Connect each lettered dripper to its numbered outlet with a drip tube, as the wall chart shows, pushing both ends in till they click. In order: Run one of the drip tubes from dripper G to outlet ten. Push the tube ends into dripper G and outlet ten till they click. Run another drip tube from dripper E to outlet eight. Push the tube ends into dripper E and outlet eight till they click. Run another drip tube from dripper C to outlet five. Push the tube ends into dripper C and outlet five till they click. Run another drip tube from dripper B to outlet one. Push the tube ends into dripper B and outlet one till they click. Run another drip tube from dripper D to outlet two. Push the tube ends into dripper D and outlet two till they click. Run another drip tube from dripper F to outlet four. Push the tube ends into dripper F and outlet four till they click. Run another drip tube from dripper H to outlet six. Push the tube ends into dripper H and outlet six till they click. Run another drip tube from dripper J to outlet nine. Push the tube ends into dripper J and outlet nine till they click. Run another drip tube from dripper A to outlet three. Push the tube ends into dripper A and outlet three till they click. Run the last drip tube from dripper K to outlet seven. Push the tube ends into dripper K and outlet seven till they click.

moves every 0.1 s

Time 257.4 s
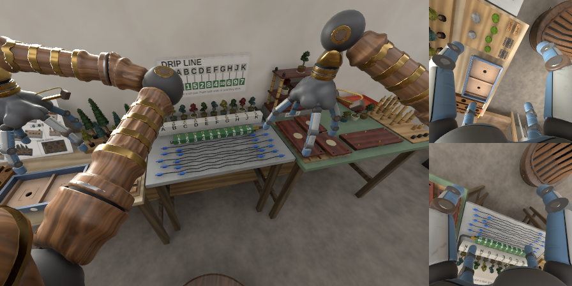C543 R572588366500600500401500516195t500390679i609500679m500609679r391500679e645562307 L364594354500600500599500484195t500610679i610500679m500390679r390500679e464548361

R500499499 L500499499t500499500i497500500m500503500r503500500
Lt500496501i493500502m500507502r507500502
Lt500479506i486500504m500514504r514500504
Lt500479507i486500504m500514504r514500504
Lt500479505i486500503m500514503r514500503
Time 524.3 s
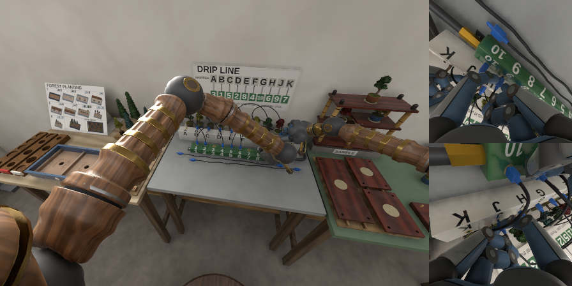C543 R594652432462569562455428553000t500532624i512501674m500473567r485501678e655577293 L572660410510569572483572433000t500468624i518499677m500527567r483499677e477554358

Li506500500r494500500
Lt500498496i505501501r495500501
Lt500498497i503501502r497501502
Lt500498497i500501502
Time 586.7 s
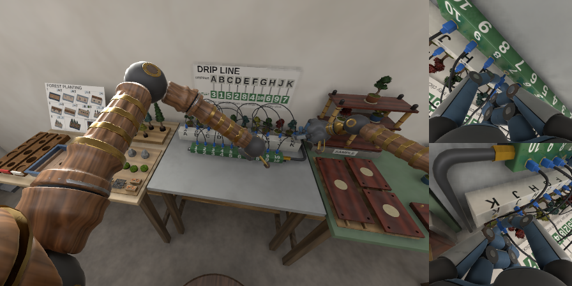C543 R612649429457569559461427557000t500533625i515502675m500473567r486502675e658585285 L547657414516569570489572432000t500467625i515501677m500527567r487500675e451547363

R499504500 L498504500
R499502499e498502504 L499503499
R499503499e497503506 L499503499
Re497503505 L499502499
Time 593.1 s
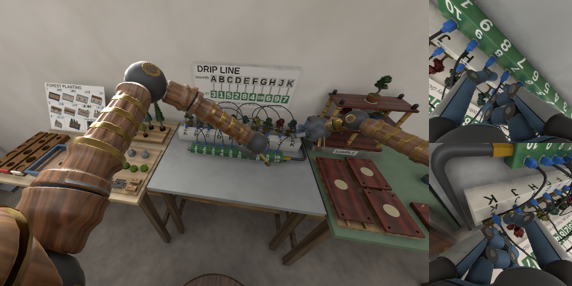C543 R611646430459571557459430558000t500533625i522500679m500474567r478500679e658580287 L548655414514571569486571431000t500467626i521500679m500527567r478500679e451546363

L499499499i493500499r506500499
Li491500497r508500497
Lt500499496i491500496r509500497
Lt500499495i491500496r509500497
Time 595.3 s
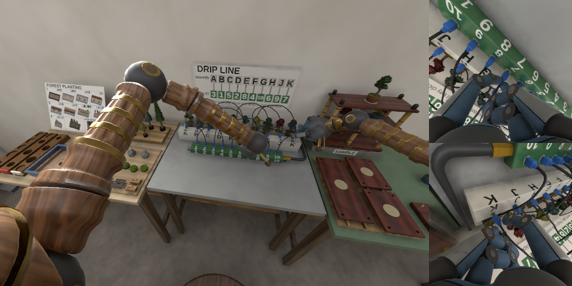C543 R611646430459571557459430558000t500533625i517500679m500473567r482500679e658580287 L548655414514571569486571431000t500468624i510500677m500527567r488500678e451546363

Rt500501496i491500497r508500497
Rt500501495i490500496r508500497
Rt500501496i490500495r508500497
Ri490499495r508500497
Rt500502497i489499493r509500496
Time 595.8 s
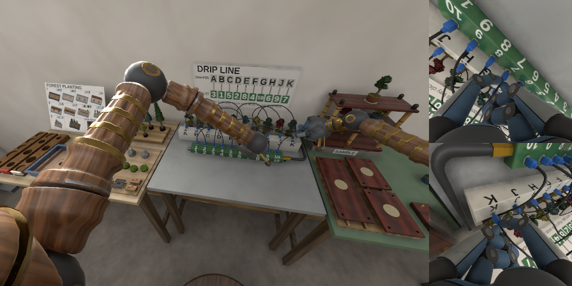C543 R611646430459571557459429558000t500533625i510500677m500474567r488500678e658580287 L548655414514571569486571431000t500468624i510500677m500527567r488500678e451546363

Ri488499493
hold
Rt500501496
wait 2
R499501498 L498503500
R499506498 L498507500
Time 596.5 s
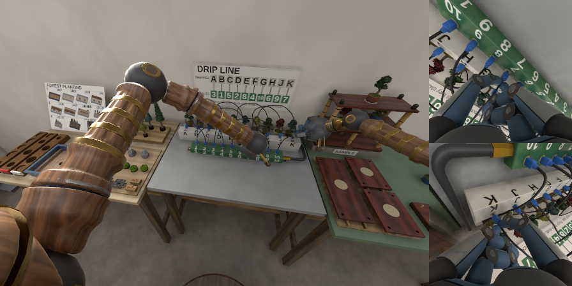C543 R611646430459571557459429557000t500533625i510501677m500474567r488501678e658580287 L548655415514571569486571431000t500468624i510499677m500527567r488499678e451546363

R499510498 L498511499
R499512498 L498514498
R500513498 L498515498t500499495i489504494
R500514499t500501495i490494494 L499514498i489508493
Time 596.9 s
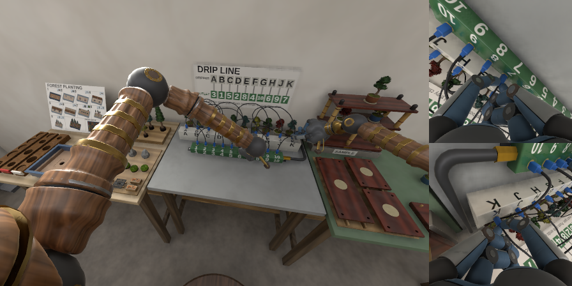C543 R612650430459570558459429557000t500533624i510504677m500473567r488505678e658583287 L548659415514570570486571431000t500468624i510495677m500527567r488494678e452550364

R499512499i489491493 L498513499i488509493
R499512499499500499500t500501496i488491493 L498514499498500501500t500498496i488509493
R499513499t500502497 L498514499497500501500t500498497i488509493
R499512499498500499500t500502497i488491493 Lt500498497i488509493
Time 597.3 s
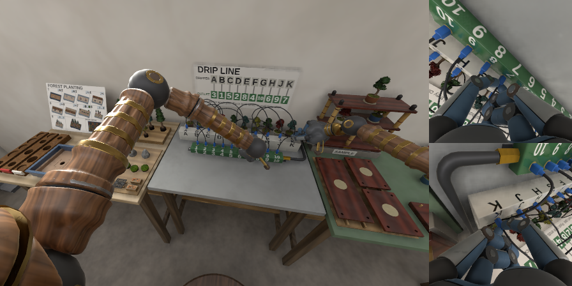C542 R613651430459570558459429557000t500533625i509506676m500473567r488508678e658584288 L548659415514570570486571431000t500467625i509492676m500527567r488491678e452551365

Ri488491493
hold
hold
hold
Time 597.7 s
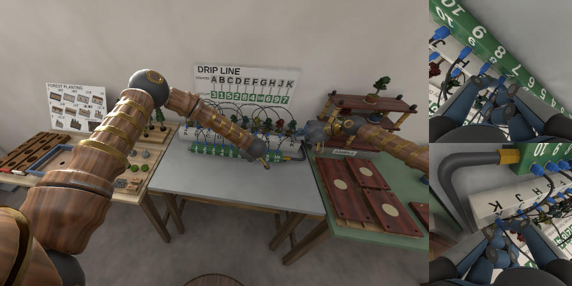C542 R613651430459570558459429557000t500533625i509507676m500474567r488508677e658584288 L548659415514570570486571431000t500467625i509492676m500527567r488491677e452551365

hold
hold
R498503502 L498504503497500500500
R497497503 L497498504
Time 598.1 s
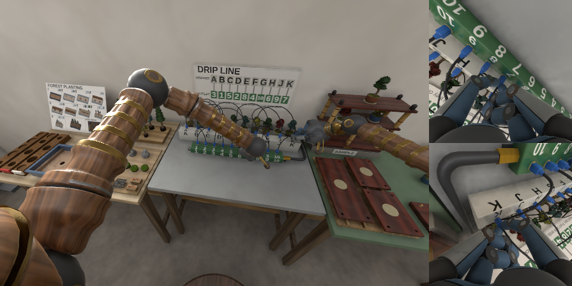C543 R612650430459571558459429557000t500533625i510504676m500473567r488506678e658584288 L548659415514571569486570430000t500467625i509495676m500527567r488494678e452551365

R497497503 L497499504
L497501502
R499501500499500500500t500501495i491497496 L497502500t500499495i491504496
Rt500501496i491497495 Lt500499496i491506495
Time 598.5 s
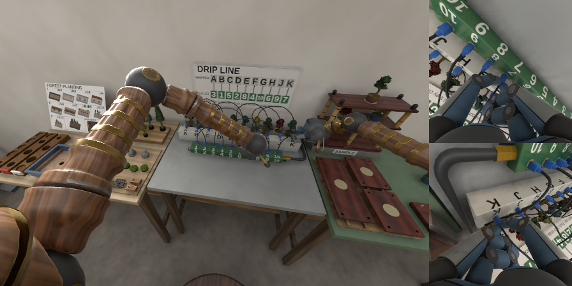C543 R612649430459571557459430558000t500533624i510501677m500474567r488502678e657582288 L548658415514572568486570430000t500467624i510498677m500527567r488497678e450550364

Ri490496495 Li490507495
Rt500502497i489496493 Lt500498497i506504501r494500501
Ri488495493
Rt500501495 Lt500499495i506503501
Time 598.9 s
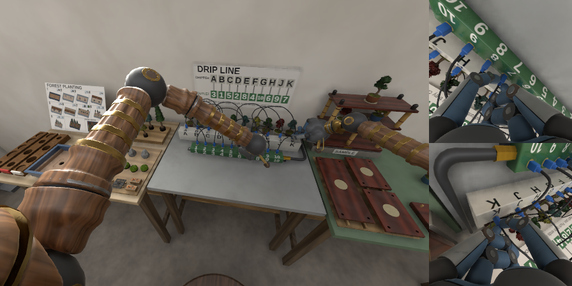C543 R612649430459571556459430558000t500533625i510500677m500473567r488502678e657582288 L547658415514572568486569429000t500467625i515501678m500527567r484497679e450550364

Lt500499496i506501500r494500500
Lt500499495i506497500r494500500
Lt500499496i506496500
Li504498500r498501500
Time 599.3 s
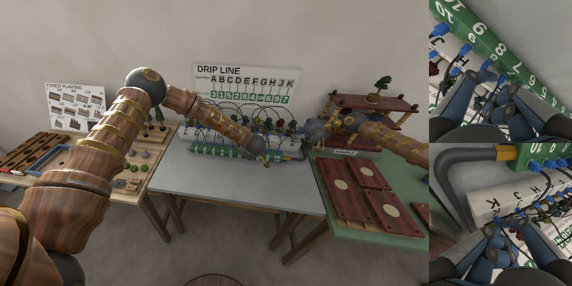C543 R612649430459571557459430558000t500532624i510500677m500474567r488502678e658582287 L547659415514572568486569429000t500468624i522498678m500527567r478497678e450550364

Lt500498497i502501500r499502500
Lt500498497i500501500
Li500501501
Lr500501500
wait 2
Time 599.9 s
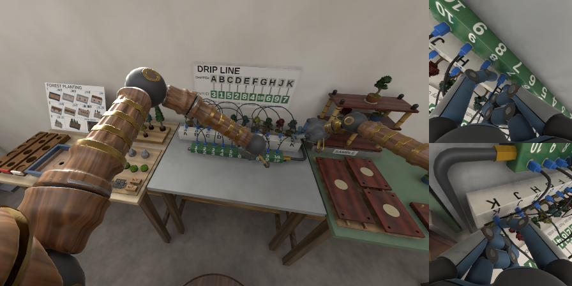C543 R612649430459571557459430558000t500532624i510500677m500474567r488502678e658582287 L547659415514572568486569429000t500467625i523499679m500527567r477500678e450550364

Rt500502497i506500501r494500501 Lt500499496
Rt500502497 Lt500499495
Lt500499496
Rt500501495i506499500r494499500
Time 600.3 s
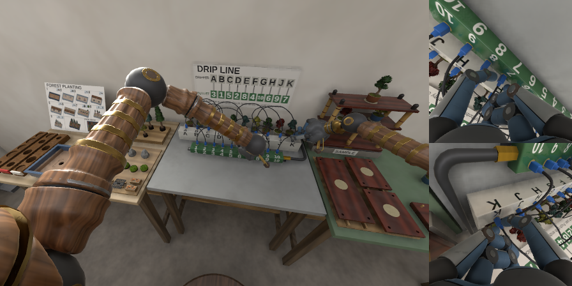C543 R611650429459572556458430558000t500533625i516500678m500473567r482502679e657583287 L547659414514572568486569429000t500468625i523499679m500527567r478500678e450550363

Ri506498500r494500500 Lt500498497r500500501
Rt500501495i506499500r495500500 Lt500498497
Ri505500501r498499500
Rt500502496
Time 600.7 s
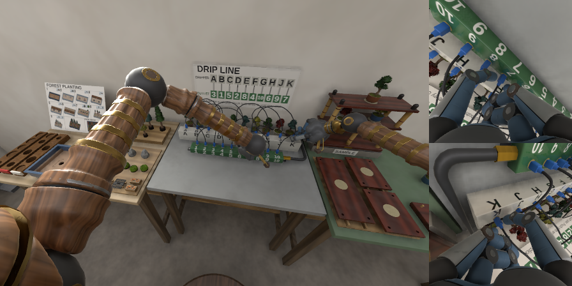C543 R612650429459572556458430558000t500532624i522499678m500474567r478501678e657582287 L547659414514572568486569429000t500467625i523499679m500527567r477500679e450550363

Rt500502497i501501501r500499500
Rt500502497 Lt500499495r500500499
hold
Lt500499496
hold
Lt500498497e496512502
Rt500501496 Le489523504
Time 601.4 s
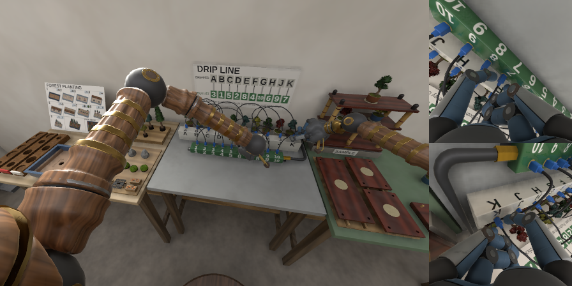C543 R611650429459572556458430558000t500533625i523500678m500473567r478500678e657582287 L547658414514572568486569429000t500467625i523499679m500526567r478500678e449551364

Rt500501495 Le487529504
Rt500501496 Le487530503
Le489531502
Rt500502497 Lt500499496e489532502
